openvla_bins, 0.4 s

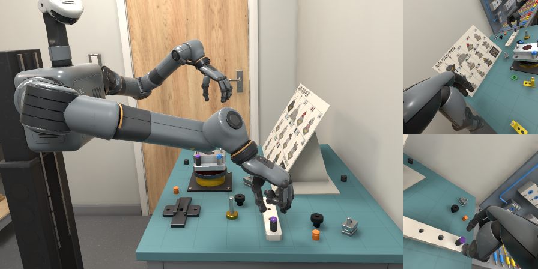R 165 169 775, 6 96 28, 94 5 -34, 16, tips 17 24 123, 26 69 125, 6 44 75, -13 40 67. L 55 -146 1353, 6 96 28, -86 -9 50, 60, tips 17 -8 124, 27 -84 125, 6 -85 125, -16 -85 121. Base. Camera 467, -6 -96 -28

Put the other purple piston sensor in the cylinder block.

129 137 131 128 129 127 43 128 128 128 128 128 128 128 128 128 128 128 128 128 128 128 128 128 128 157 128 128 128 128 128 128 128 128 128 128 128 128 128 128 128
